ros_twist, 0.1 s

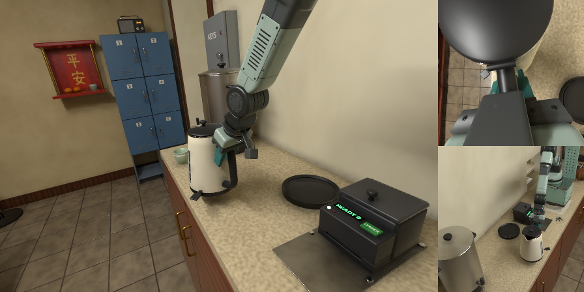R 613 95 175, 53 11 -84, 19 -98 0, 28. Camera 60 328 450, 87 -35 -36, -41 -91 -10

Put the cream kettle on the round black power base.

twist: {linear: {x: -0.044, y: -0.072, z: 0.009}, angular: {x: 0.01, y: 0.02, z: -0.38}}
gripper: {position: 0.000}
